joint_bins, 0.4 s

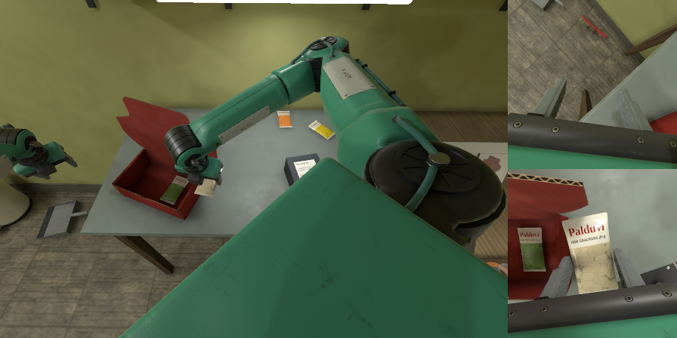R joints 77 45 -102 120 -118 87 -45, 483 -216 149, 13 -21 -97, -83 -56 1, 57. L joints 77 9 -96 42 -105 56 -147, 848 102 131, 37 -4 -93, -11 -99 0, 70. Torso joints 751. Base. Head -43 54. Camera 110 -51 732, 43 -40 -81, -69 -73 0

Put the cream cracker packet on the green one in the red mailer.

123 88 136 67 137 123 127 127 128 128 128 128 128 128 128 162 128 128 128 128 128 128
